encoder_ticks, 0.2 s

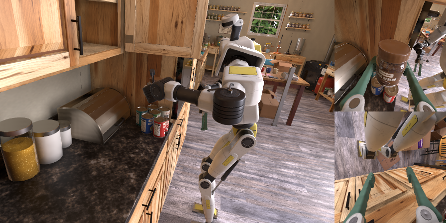R joints 13 40 -44 128 -68 -38 117, 147 -110 830, -13 52 -84, -14 83 54, 99. L joints 28 82 -16 118 -29 42 -118, 448 285 1214, 20 -94 -26, -98 -21 1, 74. Torso joints 540. Camera 160 1369 1590, 18 -90 -41, -97 -23 9
2201,2507,1550,3502,1272,1612,3382,99,2367,2982,1864,3393,1719,2520,706,74,540

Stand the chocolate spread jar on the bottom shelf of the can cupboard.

2200,2507,1550,3502,1273,1612,3380,99,2421,2970,1890,3385,1705,2463,780,62,540
